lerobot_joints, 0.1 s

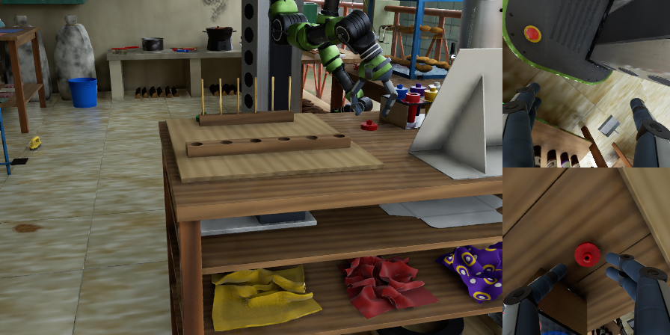R joints 10 31 70 28 -72 135, 699 -283 853, 0 0 -100, -83 -55 0, 56, tips 0 -37 145, 12 36 147, -12 36 147. L joints 21 -19 60 0 -105 0, 37 205 525, -38 -14 -91, -86 -31 41, 126, tips 0 75 145, 12 -74 147, -12 -74 146. Torso joints 608. Base. Camera 1647 -1392 1179, -76 55 -33, 59 81 1
{"right_j1.pos": 10.3, "right_j2.pos": 31.0, "right_j3.pos": 70.4, "right_j4.pos": 27.9, "right_j5.pos": -72.4, "right_j6.pos": 134.6, "right_grip.pos": 45, "right_thumb_x.pos": 0.0, "right_thumb_y.pos": -37.0, "right_thumb_z.pos": 145.1, "right_index_x.pos": 11.5, "right_index_y.pos": 36.4, "right_index_z.pos": 146.9, "right_middle_x.pos": -11.5, "right_middle_y.pos": 36.1, "right_middle_z.pos": 146.6, "left_j1.pos": 20.7, "left_j2.pos": -19.2, "left_j3.pos": 60.2, "left_j4.pos": -0.5, "left_j5.pos": -104.9, "left_j6.pos": -0.4, "left_grip.pos": 100, "left_thumb_x.pos": 0.0, "left_thumb_y.pos": 75.1, "left_thumb_z.pos": 145.5, "left_index_x.pos": 11.5, "left_index_y.pos": -74.1, "left_index_z.pos": 146.7, "left_middle_x.pos": -11.5, "left_middle_y.pos": -74.0, "left_middle_z.pos": 146.5, "t1.pos": 607.6, "forward.pos": 0.0, "left.pos": 0.0, "turn_left.pos": 0.0}

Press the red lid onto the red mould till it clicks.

{"right_j1.pos": 10.6, "right_j2.pos": 30.9, "right_j3.pos": 69.5, "right_j4.pos": 28.2, "right_j5.pos": -71.5, "right_j6.pos": 133.7, "right_grip.pos": 45, "right_thumb_x.pos": 0.0, "right_thumb_y.pos": -37.3, "right_thumb_z.pos": 145.1, "right_index_x.pos": 11.5, "right_index_y.pos": 36.7, "right_index_z.pos": 146.9, "right_middle_x.pos": -11.5, "right_middle_y.pos": 36.5, "right_middle_z.pos": 146.6, "left_j1.pos": 20.8, "left_j2.pos": -19.2, "left_j3.pos": 60.2, "left_j4.pos": -0.5, "left_j5.pos": -104.9, "left_j6.pos": -0.5, "left_grip.pos": 100, "left_thumb_x.pos": 0.0, "left_thumb_y.pos": 75.2, "left_thumb_z.pos": 145.4, "left_index_x.pos": 11.5, "left_index_y.pos": -74.1, "left_index_z.pos": 146.7, "left_middle_x.pos": -11.5, "left_middle_y.pos": -74.1, "left_middle_z.pos": 146.4, "t1.pos": 607.6, "forward.pos": 0.1, "left.pos": -0.2, "turn_left.pos": 0.0}
